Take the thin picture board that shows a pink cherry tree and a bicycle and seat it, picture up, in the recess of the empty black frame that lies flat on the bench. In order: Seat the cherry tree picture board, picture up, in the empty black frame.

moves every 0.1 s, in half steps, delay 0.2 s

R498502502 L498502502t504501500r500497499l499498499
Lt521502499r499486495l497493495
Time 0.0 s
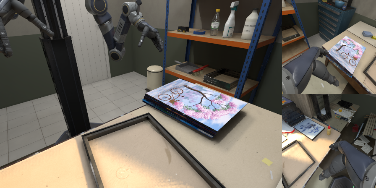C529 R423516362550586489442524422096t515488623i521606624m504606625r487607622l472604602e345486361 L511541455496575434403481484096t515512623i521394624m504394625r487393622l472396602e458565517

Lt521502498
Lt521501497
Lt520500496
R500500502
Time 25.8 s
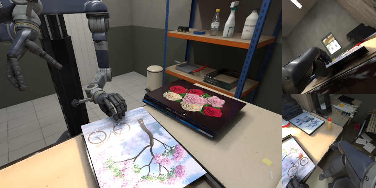C529 R423541362550586489442524422096t515488623i521606624m504606625r487607622l472604602e345511361 L474588369553553433467585541014t514468624i521438625m504438626r488438622l472436609e438594493

L480496540516498512500t501500500
L486490524516500512500t501501501
L494482511
L500476502504500503500
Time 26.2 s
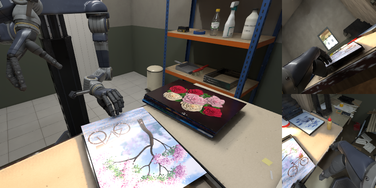C529 R423541362550586489442524422096t515488623i521606624m504606625r487607622l472604602e345511361 L469587376547565441460576551013t515467624i521438625m504438626r488438622l472436609e438594497

L500484500
hold
hold
hold
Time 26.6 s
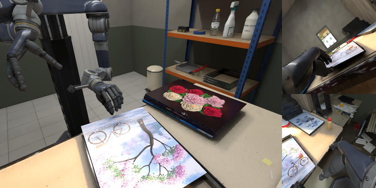C529 R423541362550586489442524422096t515488623i521606624m504606625r487607622l472604602e345511361 L469584376546567442459574553014t515467625i521438625m504438626r488438622l472436609e438594496

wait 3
L500502502
hold
hold
L510500485
L519500468
L524500461
L523502463
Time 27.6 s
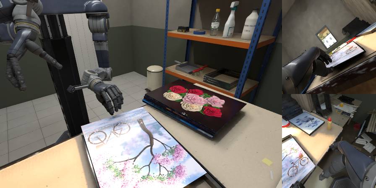C529 R423541362550586489442524422096t515488623i521606624m504606625r487607622l472604602e345511361 L471583374546567442459575552014t515467625i521438625m504438626r488438622l472436609e438594492

L518500470
L513500478t500501500
L511500481
L508502485
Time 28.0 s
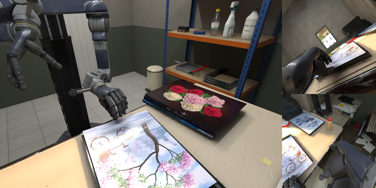C529 R423541362550586489442524422096t515488623i521606624m504606625r487607622l472604602e345511361 L475583366546567442459574553014t515467625i521438625m504438626r488438622l472436609e439593485

L508502489
L505500493
L503500496
hold
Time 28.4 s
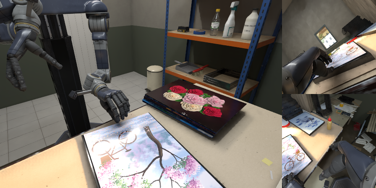C529 R423541362550586489442524422096t515488623i521606624m504606625r487607622l472604602e345511361 L477583363546567442459574553014t515468625i521438625m504438626r488438622l472436609e439592482

hold
L497482506t500504500i500496500m500496500r500496500l500496500
L494462511t500512500i500488500m500488500r500489500l500489500
L489444519502500502500t500520500i500480500m500480500r500483500l499483501
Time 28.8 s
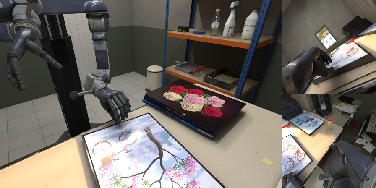C529 R423541362550586489442524422096t515488623i521606624m504606625r487607622l472604602e345511361 L477583362546567442459574553015t515468625i521438625m504438626r488438622l472436609e439592482

L486434526504500503500t500519500i500481500m500483500r500486500l499482500
L483430532504500503500i500488500m500488500r500487500l501488500
L483434534505500505500l501493499
L483444534505500505500
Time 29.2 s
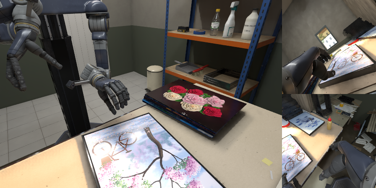C529 R423541362550586489442524422096t515488623i521606624m504606625r487607622l472604602e345511361 L475570366545568443458573554054t515487625i521418626m504419626r488422622l471417610e439592480

L486456530505500505500
L491476519
hold
hold
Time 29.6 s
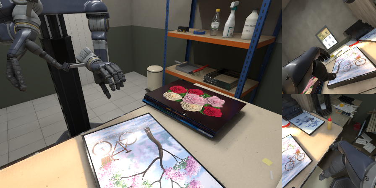C529 R423541362550586489442524422096t515488623i521606624m504606625r487607622l472604602e345511361 L471559373543572445455569556060t515491625i521416626m504416626r488416622l472413609e438591477

hold
hold
hold
hold
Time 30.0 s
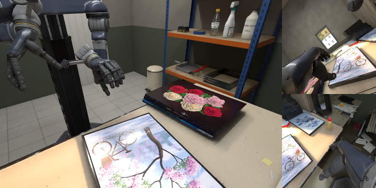C529 R423541362550586489442524422096t515488623i521606624m504606625r487607622l472604602e345511361 L471558373543572446455569557060t515491625i521416626m504416626r488416622l472413609e438591477

hold
hold
hold
hold
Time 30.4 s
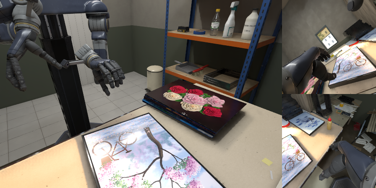C529 R423541362550586489442524422096t515488623i521606624m504606625r487607622l472604602e345511361 L471558373543572446455569557060t515491625i521416626m504416626r488416622l472413609e438591477

done
